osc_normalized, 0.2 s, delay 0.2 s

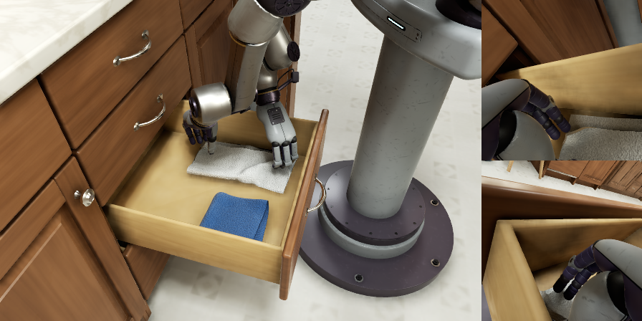R 317 1 412, -4 -7 -100, -9 99 -7, 35, tips 17 26 137, 25 78 138, 5 78 138, -14 77 133. L 502 -87 421, -1 -2 -100, -23 97 -2, 35, tips 17 -26 137, 25 -77 138, 5 -78 138, -14 -78 134. Camera 559 676 1097, -14 -70 -70, -97 23 -4

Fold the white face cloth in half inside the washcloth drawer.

[0.032, 0.039, 0.039, -0.049, -0.015, 0.023, 0.33, 0.000, 0.000, 0.000, 0.000, 0.000, 0.000, 0.000, 0.000, 0.000, 0.000, 0.000, 0.000, 0.015, -0.018, 0.043, -0.070, -0.084, -0.115, 0.32, 0.000, 0.000, 0.000, 0.000, 0.000, 0.000, 0.000, 0.000, 0.000, 0.000, 0.000, 0.000]
